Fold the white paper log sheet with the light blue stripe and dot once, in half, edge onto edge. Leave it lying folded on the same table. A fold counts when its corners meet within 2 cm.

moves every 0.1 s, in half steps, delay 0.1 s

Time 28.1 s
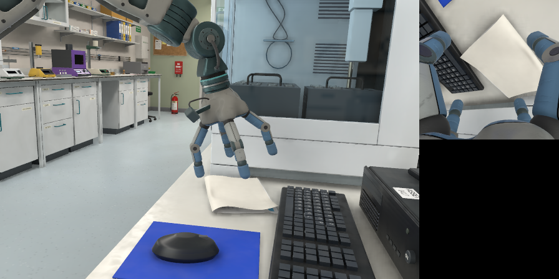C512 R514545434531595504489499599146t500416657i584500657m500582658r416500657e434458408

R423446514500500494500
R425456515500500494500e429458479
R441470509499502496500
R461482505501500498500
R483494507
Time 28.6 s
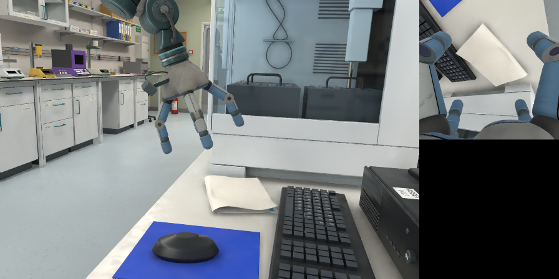C512 R496533437537593504490500599148t500417657i584500657m500583658r416500658e416445403

R495498503500500500500
hold
hold
R515506500
R532514499499500502500
R555528498498500506500
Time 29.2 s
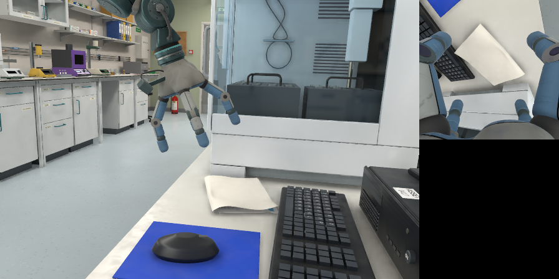C512 R497534437537593504489500599148t500417657i584500657m500583658r416500658e416445403

R575540495500500506500
R582556497500500506500
R578564498500500508500
R566566501500500508500
R554564502500500506500
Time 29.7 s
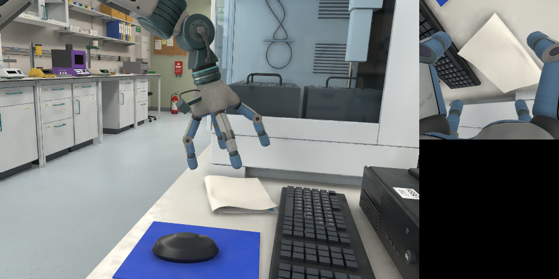C512 R514545437531595503489500599148t500417657i584500657m500583658r416500658e432457409

R541560502499500504500
R530556503499500504500
R518548503
R508538500
R502528501
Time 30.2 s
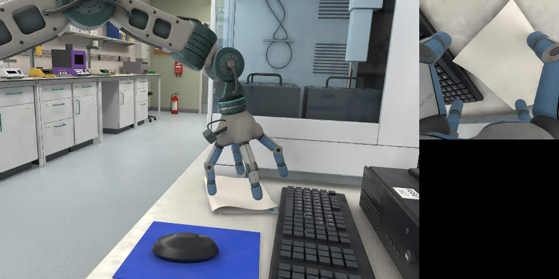C512 R524561438525597502489500599148t500417657i584500657m500583658r416500658e444472414

R498522499
R490514499
R480506498
R476506497
R476506497i505500499
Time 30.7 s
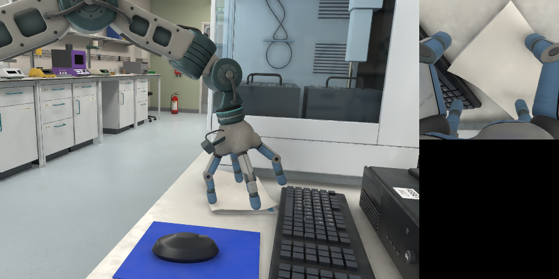C512 R523565437526597503489500599148t500417657i579500658m500583658r416500658e444472414

R484506499i506500499
Ri506500499
Ri506500499
Ri506500499
hold
R500498500
